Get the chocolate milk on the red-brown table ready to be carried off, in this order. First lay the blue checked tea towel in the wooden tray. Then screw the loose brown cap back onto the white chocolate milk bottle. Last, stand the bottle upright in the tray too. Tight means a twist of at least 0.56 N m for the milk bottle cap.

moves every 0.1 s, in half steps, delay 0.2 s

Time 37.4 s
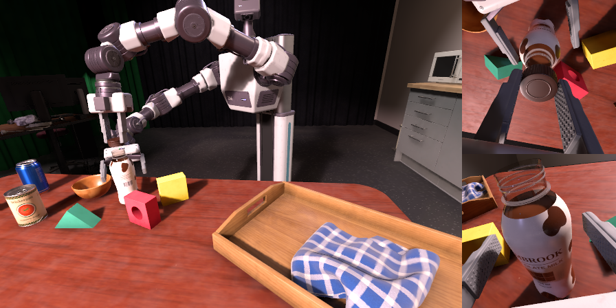C521 R414567397540523411409499458104e410529518 L412544400497599485599500485040e475460426

R504498499
hold
R502498501500500500460
R502498501500500500460
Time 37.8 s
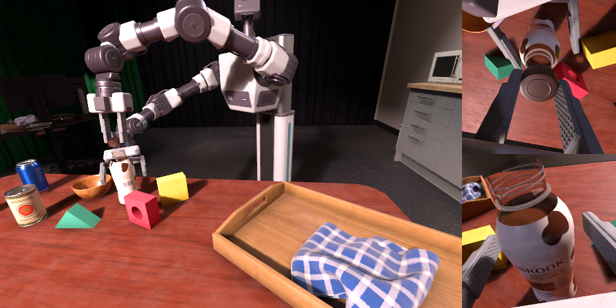C521 R415567395540523411409499459104e411529516 L412544400497599485599500485040e475460426

R502498501500500500460
R502498501500500500460
R502498501500500500460
R502498501500500500462
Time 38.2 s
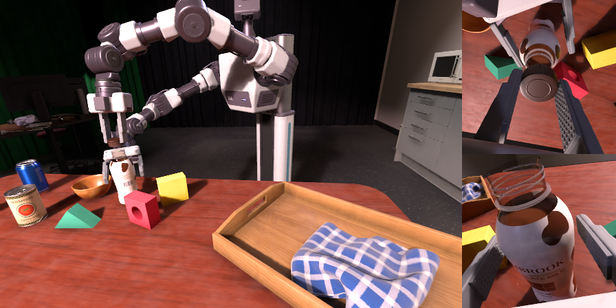C521 R415567395540523411409499459084e411529516 L412544400497599485599500485040e475460426

hold
hold
hold
hold
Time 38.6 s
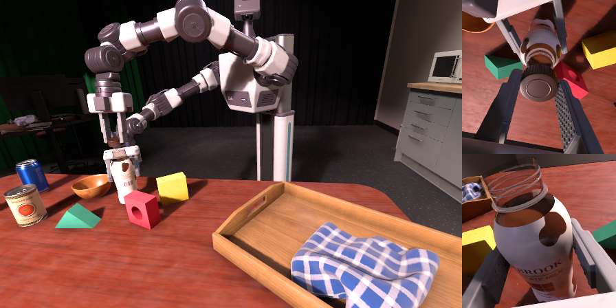C521 R415567394540523411409500459065e411529516 L412544400497599485599500485040e475460426

hold
hold
hold
L502500501
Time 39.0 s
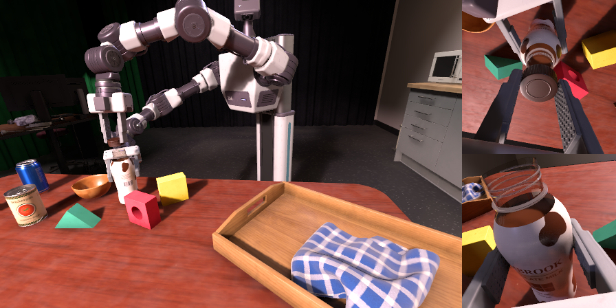C521 R415567394540523411409500459064e411529516 L412544400497599485599500485040e475460426

hold
L502500501
hold
hold
L503506503
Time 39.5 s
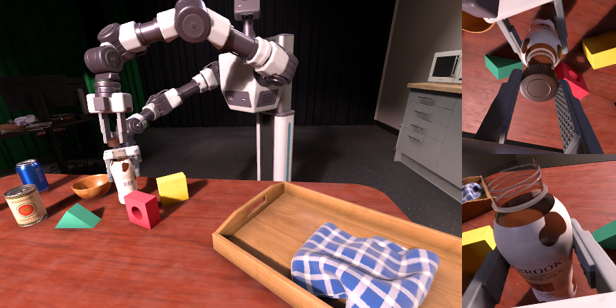C521 R415567394540523411409500459064e411529516 L412544400497599485599500485040e475460426

L504512505
L505514505
L505514503
L505512503
L504510501
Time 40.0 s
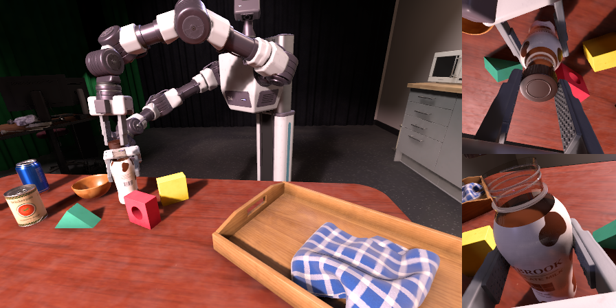C521 R415567394540523411409500459064e411529516 L412547401498599484599500485040e475461426

L502506501
L502506501
hold
hold
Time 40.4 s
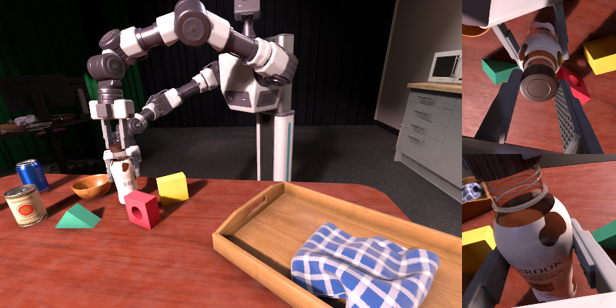C521 R415567394540523411409500459064e411529516 L412549401498599485599500485040e475462425

hold
L505502503
L505506503
hold
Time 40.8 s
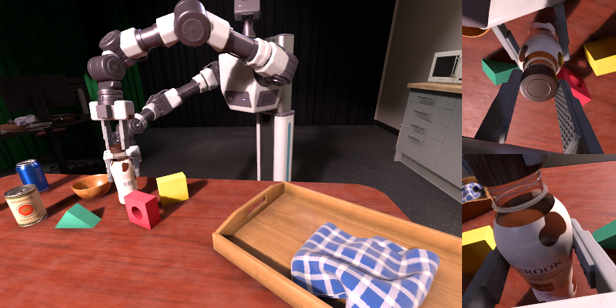C521 R415567394540523411409500459064e411529516 L412549401497599485599500485040e475462425

L502500501500500500517
hold
hold
L504500501
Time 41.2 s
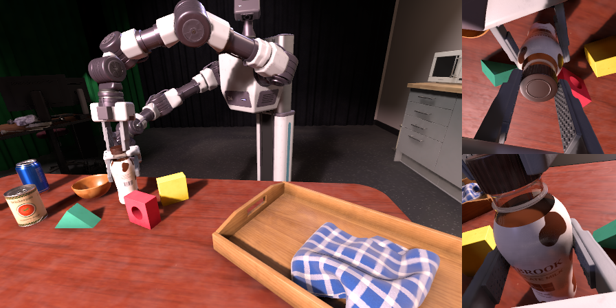C521 R415567394540523411409500459064e411529516 L412550401497599484599500485040e475463425

hold
hold
L504498501502500499500
L505498503510500497500
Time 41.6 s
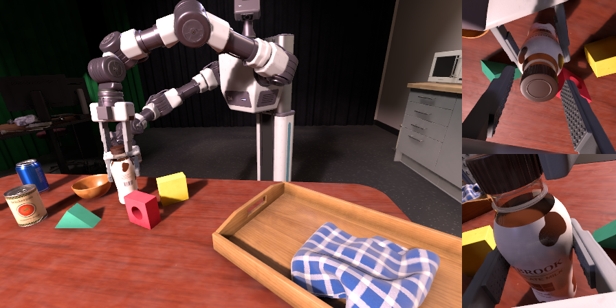C521 R415567395540523411409500459064e411529516 L412550401498599485599500485057e474463425

L503500503516500498500
L503502503520500498500
L505500505520494498495
L505498503512460499500e481540507
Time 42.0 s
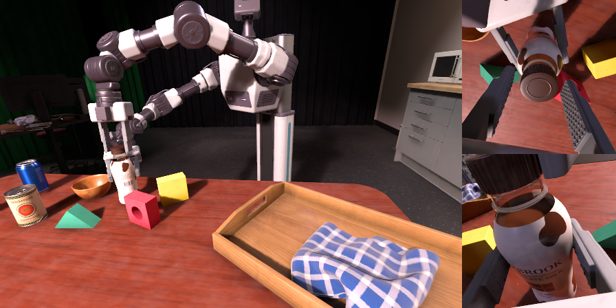C521 R415567395540523411409500459064e411529516 L412550401499600491599500485057e474465425

L505500503504422499500
L503500503500404500500
L505500503500400500500e488528508
L507500502500400500500e491518507
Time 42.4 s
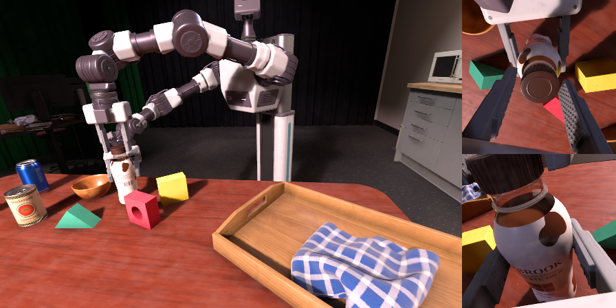C521 R415567395540523411409500459064e411529516 L412551401500600500597500523052e471472425

L507500502500400500500e495512504
L505498503500400500500e495508505
L507500502500402500500e495508505
L507498502500402500500e497504503
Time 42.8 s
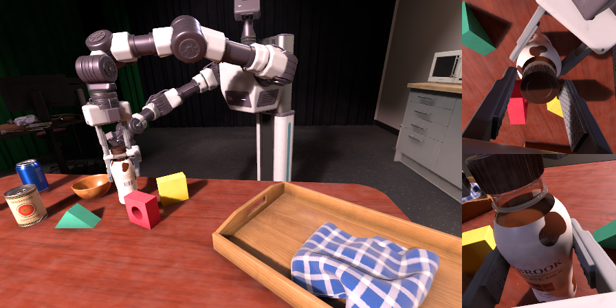C521 R415567394540523411409500459064e411529516 L411551401500600501563500578052e470473425

L507500502500400500500e498504501
L506498500498400501500e497506503
L504500501498400501500e495508505
L505500503500400500500e494508508
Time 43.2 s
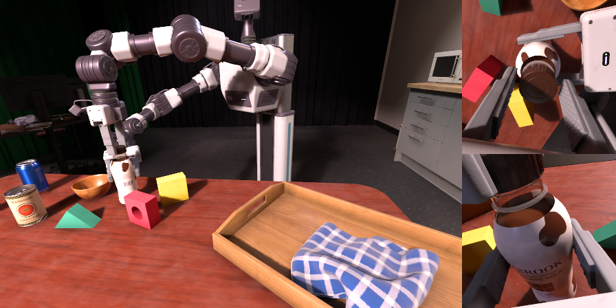C521 R415567395540523411409500459064e411529516 L412551401500600500495500600052e471472425

L505500503500400500500e493512506
L505498503501400502500e493512506
L505498503501402502500e495512504
L507500502500402500500e497506503
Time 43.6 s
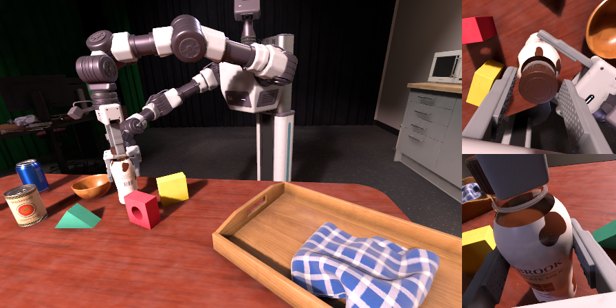C521 R415567395540523411409500459064e411529516 L412551401500600500429500570052e470473426

L507500502500408500500e497502505
L507498502500440500500
hold
hold
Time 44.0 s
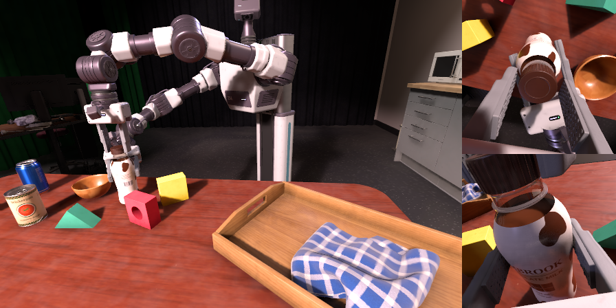C521 R415567395540523411409500459064e411529516 L411551401500600500400500506052e471472425

L507500502500500500469
hold
hold
hold
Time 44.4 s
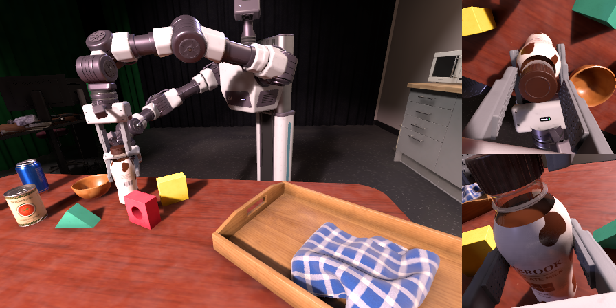C521 R415567395540523411409500459064e411529516 L412550401500600500400500496052e470473426

hold
hold
hold
hold
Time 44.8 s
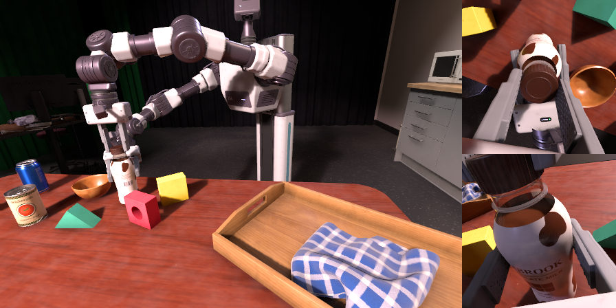C521 R414567395540523411409500459064e411529516 L412551401500600500400500496041e470473426

hold
hold
L507498504
hold
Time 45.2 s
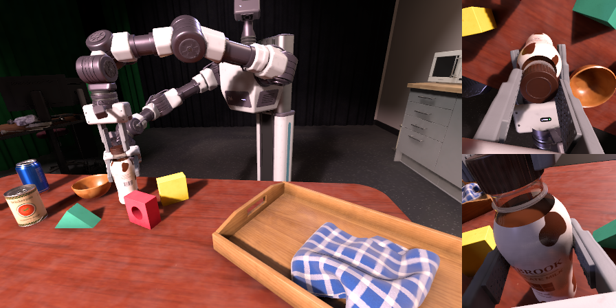C521 R414567395540523411409500459064e411529516 L412551401500600500400500496040e470473425

hold
hold
hold
L507500504500508500500
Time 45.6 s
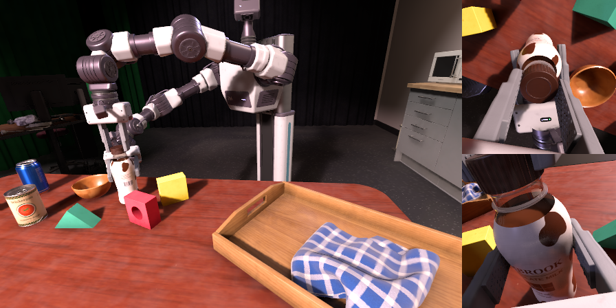C521 R415567395540523411409500459064e411530516 L412551401500600500400500496040e471472425

L505500505500544500500
L505500503500582500500
L507502502500598500500e502492499
L507502502500602500500e498502501
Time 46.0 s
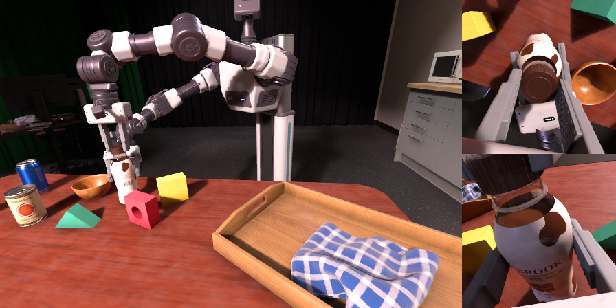C521 R415567395540523411409500459064e411530516 L412551401500600499400500510040e471471425

L505502503502602499500e495504505
L505502503502602499500e493510506
L505500505500604500500e493514504
L505500505500602500500e493514504
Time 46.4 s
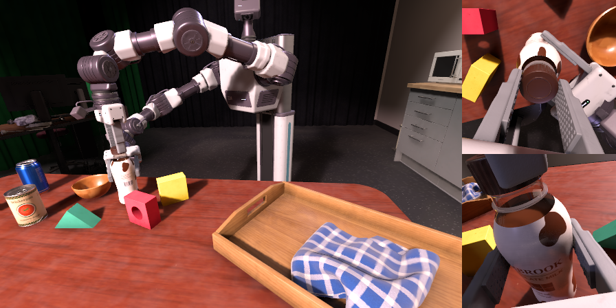C521 R415567395540523411409500459064e411529516 L412551401500600500434500575040e473468424

L505500505502604499500e495510504
L505502503502604499500e493510506
L505500503502602499500e493510506
L505500505502604499500e495510504
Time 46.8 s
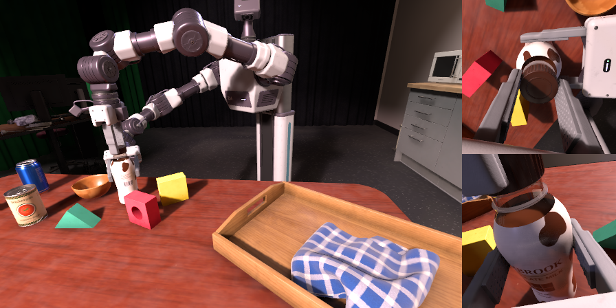C521 R415567395540523411409500459064e411529516 L412551401500600500505500600040e473469424

L505500505502604499500e495510504
L505500505502602499500
L505500505502604499500e499496504
L507500504502598499512
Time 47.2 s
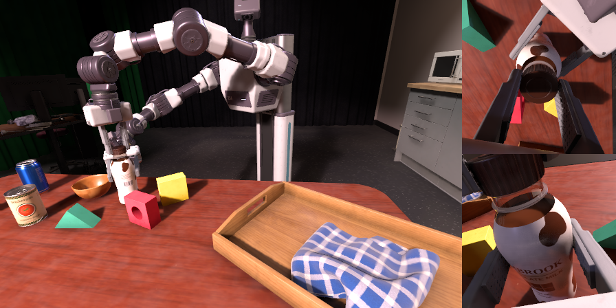C521 R415567395540523411409500459064e411529516 L412551401500600500572500569040e473468424

L507500502502560499500
L505500503502522499500
hold
L504498501500492500500
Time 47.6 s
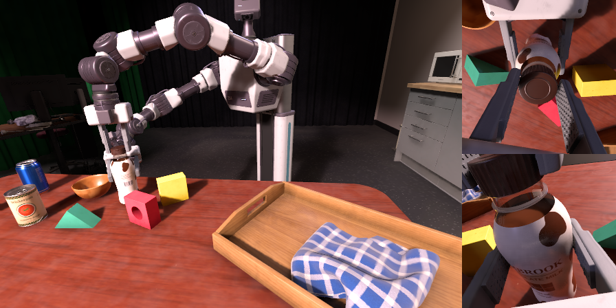C521 R415567395540523411409500459064e411529516 L412551402500600500599500511047e474465424

L504498501500454500500
L504498501500412500500e483534507
L502500501500392500500
L505502503500390500500
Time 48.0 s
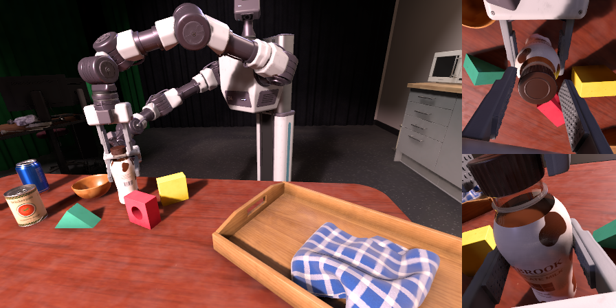C521 R415567395540523411409500459064e411529516 L412551402500600500597500523052e474466424

L505500503500392500500
L507498502500390500500e488524510
L507500502500390500500e493512506
L506500500500390500500e497506503
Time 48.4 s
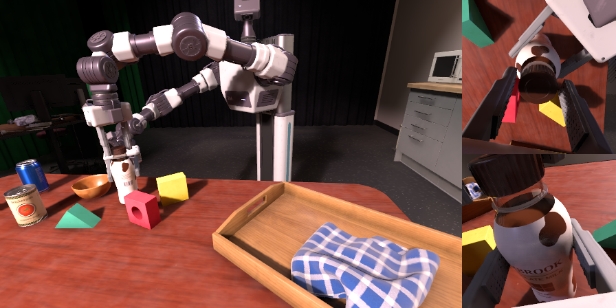C521 R415567395540523411409500459064e411529516 L412551401500600500542500591052e471473425

L507500502500392500500e495506505
L505498503500392500500e495506505
L505498503500392500500e495508505
L507498502500392500500e493512506
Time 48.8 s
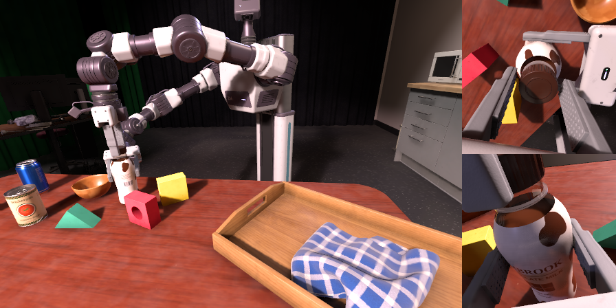C521 R415567395540523411409500459064e411529516 L412551401500600500472500596052e471473425

L507500502498390501500e493512506
L505500503498390501500e494506508
L505500503500390500500e495508505
L507498502500390500500e495508505
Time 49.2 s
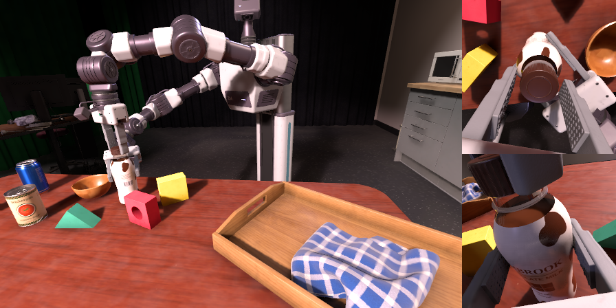C521 R415567395540523411409500459064e411529516 L412551401500600499407500537052e471473425

L507500502500392500500e497506503
L507500502500392500500e495506505
L506498500501390502500e493512506
L505498503501390502500e493512506
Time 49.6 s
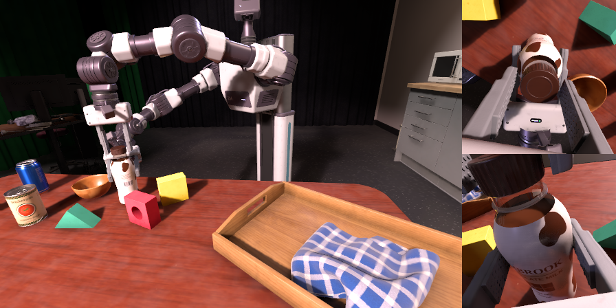C521 R415567395540523411409500459064e411529516 L412551402500600500406500467052e471472425

L505500503500390500500e495508505
L507500502500392500500e494508508
L507500502500390500500e493512506
L505500503500390500500e495506505
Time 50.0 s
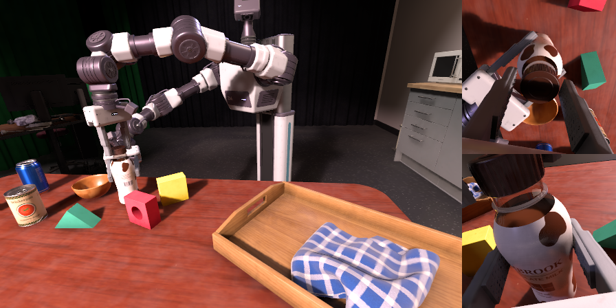C521 R415567395540523411409500459064e411529516 L412551401500600500459500409052e470473425

L505500503500390500500e495506505
L507498502500390500500e497508503
L505498503501392502500
L505498503501398502500e490520509
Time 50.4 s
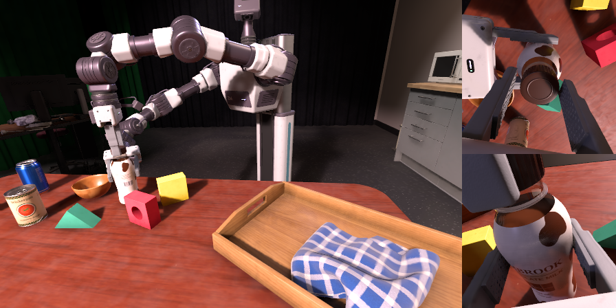C521 R415567395540523411409500459064e411529516 L412551401501600500539500408052e470473426

L507502502500436500500
hold
hold
L507498502500500500469
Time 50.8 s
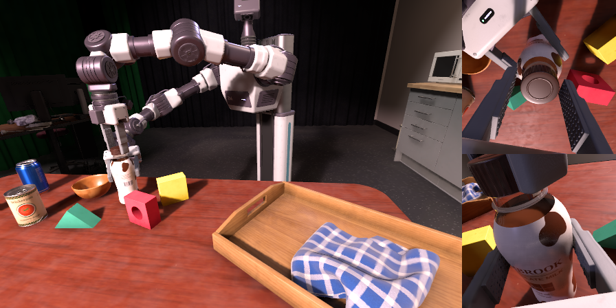C521 R415567395540523411409500459064e411529516 L412551401500600500588500453052e469475426

hold
hold
hold
hold
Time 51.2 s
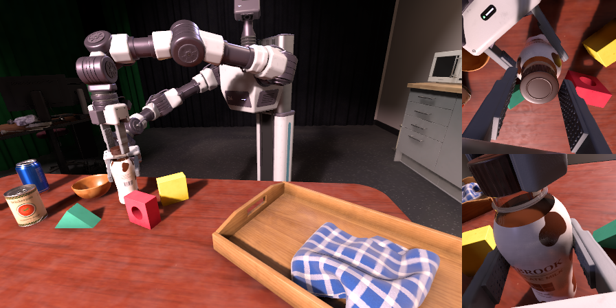C521 R415567395540523411409500459064e411529516 L412551401500600500589500454048e469475427

hold
hold
hold
L505500503500546500500
